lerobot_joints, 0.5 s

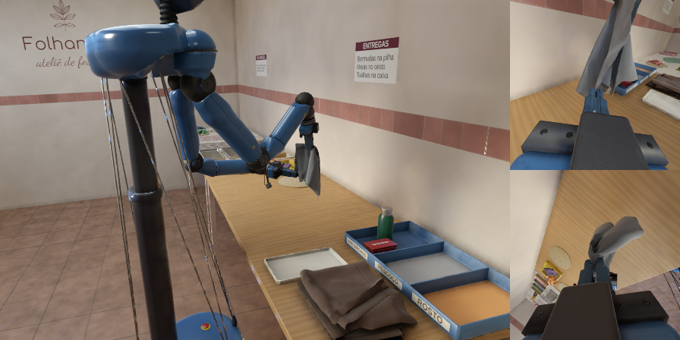R joints -21 33 100 13 -110 70, 595 27 372, 27 32 -91, -61 -67 -42, 10. L joints 11 -2 87 88 -56 -101, 564 119 219, 70 -71 -9, -71 -69 -13, 2. Torso joints 808. Base. Camera -116 -1397 720, 29 92 -28, 95 -31 -4
{"right_j1.pos": -20.6, "right_j2.pos": 32.9, "right_j3.pos": 99.7, "right_j4.pos": 12.6, "right_j5.pos": -110.4, "right_j6.pos": 69.5, "right_grip.pos": 11, "left_j1.pos": 10.6, "left_j2.pos": -2.4, "left_j3.pos": 86.6, "left_j4.pos": 87.9, "left_j5.pos": -55.8, "left_j6.pos": -101.3, "left_grip.pos": 2, "t1.pos": 808.0, "forward.pos": 0.0, "left.pos": 0.0, "turn_left.pos": 0.0}

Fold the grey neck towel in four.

{"right_j1.pos": -18.2, "right_j2.pos": 31.4, "right_j3.pos": 104.6, "right_j4.pos": 17.1, "right_j5.pos": -109.4, "right_j6.pos": 61.7, "right_grip.pos": 6, "left_j1.pos": 11.3, "left_j2.pos": -6.7, "left_j3.pos": 103.4, "left_j4.pos": 71.2, "left_j5.pos": -49.7, "left_j6.pos": -96.7, "left_grip.pos": 0, "t1.pos": 808.0, "forward.pos": 0.0, "left.pos": -0.1, "turn_left.pos": 0.0}
